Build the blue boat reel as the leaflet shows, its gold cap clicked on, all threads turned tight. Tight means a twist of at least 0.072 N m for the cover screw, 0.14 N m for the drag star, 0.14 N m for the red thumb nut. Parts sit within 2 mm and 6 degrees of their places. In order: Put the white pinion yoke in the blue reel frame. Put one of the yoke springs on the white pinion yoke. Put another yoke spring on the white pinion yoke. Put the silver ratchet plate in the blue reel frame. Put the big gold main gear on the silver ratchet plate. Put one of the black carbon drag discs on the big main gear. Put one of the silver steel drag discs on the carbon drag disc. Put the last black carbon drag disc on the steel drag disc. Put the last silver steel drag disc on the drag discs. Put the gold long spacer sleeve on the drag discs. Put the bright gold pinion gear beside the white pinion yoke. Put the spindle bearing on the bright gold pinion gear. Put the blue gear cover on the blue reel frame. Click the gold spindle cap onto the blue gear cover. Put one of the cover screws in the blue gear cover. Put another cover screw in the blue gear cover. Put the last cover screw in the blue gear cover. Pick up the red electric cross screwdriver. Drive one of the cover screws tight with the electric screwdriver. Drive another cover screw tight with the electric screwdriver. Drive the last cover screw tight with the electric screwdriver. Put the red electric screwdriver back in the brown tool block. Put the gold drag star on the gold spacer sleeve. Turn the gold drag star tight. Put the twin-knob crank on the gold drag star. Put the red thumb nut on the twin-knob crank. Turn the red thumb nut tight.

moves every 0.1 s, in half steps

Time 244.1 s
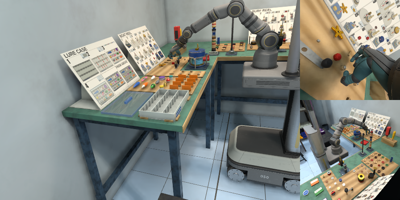C524 R538591629506598517410498544018t514517591i514560592m505536562e625516577

R499514503t500504499i501496499m500500499
R501514502t499496500i500498500m500501500
R501510502t500500499i500496500
R501508502t500501500
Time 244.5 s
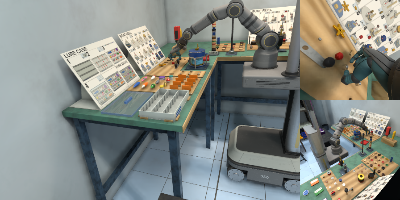C524 R538593629506598517410498544016t514518591i514557592m505537562e624516577

hold
Rt500504500
Rt501505499i501495498m500500499
Rt501510496i502489495m500500497
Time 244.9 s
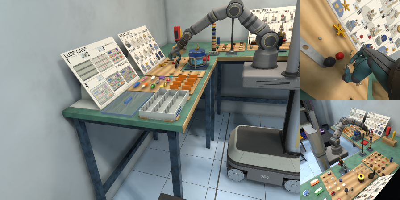C524 R538594629506598517410498544009t514524590i515553591m505537562e624517577

Rt500503500i500498500m500500501
Rm500500501
Rt500504499i500497500m500500501
Rt501510495i502489494m500500497
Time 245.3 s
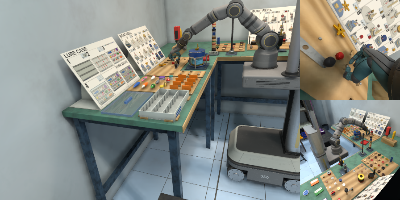C524 R538594629506598517410498544002t514529589i515549590m505537562e624517577

Rt502511495m500500497
Rt500497502i499505502m500500501
Rt500495503i498510505m500500502
Rt500494504
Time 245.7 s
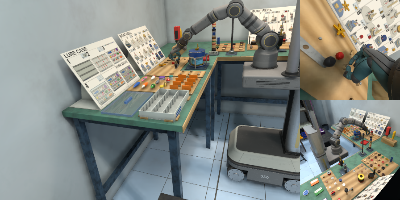C524 R538594629506598517410498544003t514528590i515550590m505537561e624516577

Rt500496502i499504502m500500501
Rt500499500m500500501
hold
Rt500501499
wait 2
Rt500505500i500495500
Rt500504500
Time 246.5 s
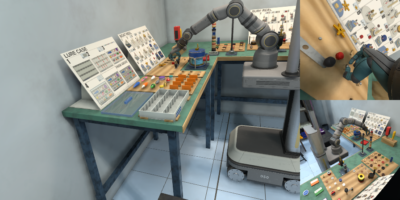C524 R538594629506598517410498544003t514528590i515550592m505537562e624517577

Rt500504500i501495500
Rt500498500i501495500
Ri500495500
Rt500499500i500499500
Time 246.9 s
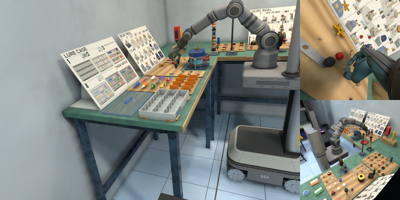C524 R538594629505598517410497544001t514527590i516545592m505537562e624516577

Rt501503499i500499499m500500499
Ri500500499m500500497
Rt500504499i500498499
Rm500500497
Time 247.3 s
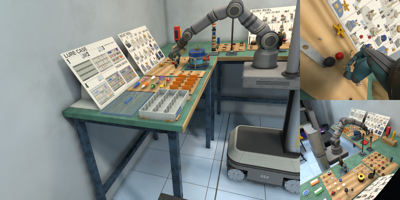C524 R538594629506598517410498544000t514529590i516545591m505537560e624516577

Rt500503499m500500498
Rm500500498
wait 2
R501500502
R501496502
R501492502
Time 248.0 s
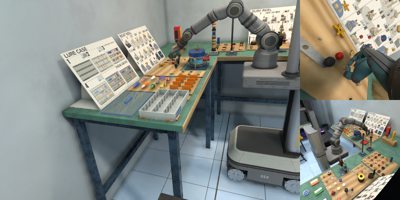C524 R538593629506598517410498544000t514529590i516545592m505537558e624516577

R500490500
R500488500t500502499m500500501
R500488500
R501486502i500499499
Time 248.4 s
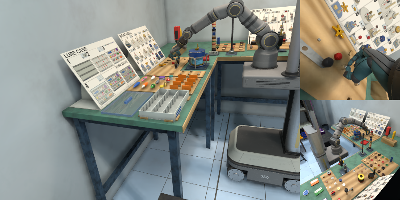C524 R538592629506598517410498544000t514529590i516545592m505537558e624516577

R501486502
hold
Ri500498499
hold
hold
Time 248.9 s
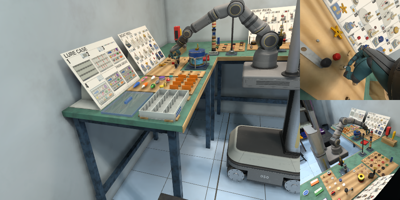C524 R538590629506598517410498544000t514529590i516546592m505537558e625515577

R504470495
R509444484
R521424459
R534424436
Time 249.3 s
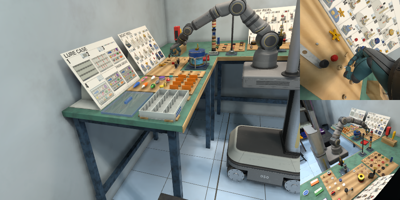C524 R539584627505598517410497544000t514529590i516546592m505537558e628512575

R545428416
R549434406
R553438403
R555442400
